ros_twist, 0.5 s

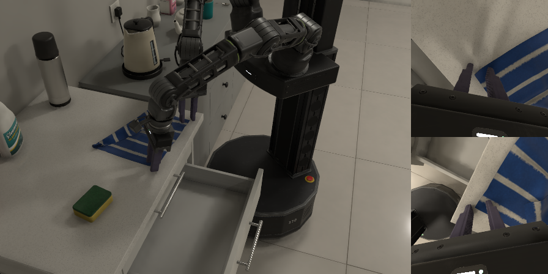R 511 204 924, 7 -1 -100, 100 -7 7, 28. L 700 364 926, 18 -8 -98, -7 -99 7, 28. Camera 963 1244 1807, -34 -68 -65, -89 45 0

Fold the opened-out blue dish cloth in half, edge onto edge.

right_twist: {linear: {x: 0.001, y: 0.000, z: -0.001}, angular: {x: 0.01, y: -0.01, z: 0.01}}
right_gripper: {position: 0.007}
left_twist: {linear: {x: 0.000, y: 0.000, z: -0.002}, angular: {x: 0.01, y: -0.01, z: 0.01}}
left_gripper: {position: 0.008}
